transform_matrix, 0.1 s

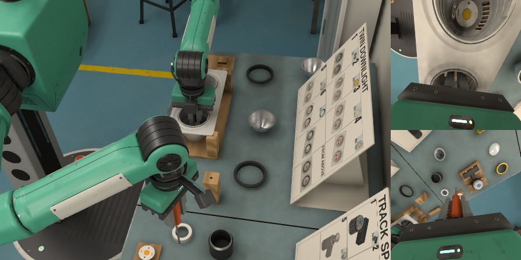R 551 -471 1063, 0 0 -100, -39 -92 0, 25. L 491 -30 844, 0 0 -100, 100 0 0, 8. Base. Camera 738 -957 1868, -18 65 -74, 98 19 -6
right matrix: 0.920 -0.393 0.000 0.551 -0.393 -0.920 0.005 -0.471 -0.002 -0.004 -1.000 1.063; gripper: 0.025
left matrix: 0.002 1.000 0.001 0.491 1.000 -0.002 -0.003 -0.030 -0.003 0.001 -1.000 0.844; gripper: 0.008
base: 0.000 0.000 0.000

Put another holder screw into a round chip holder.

right gripper: 0.000
left matrix: 0.002 1.000 0.001 0.491 1.000 -0.002 -0.003 -0.030 -0.003 0.001 -1.000 0.848; gripper: 0.011
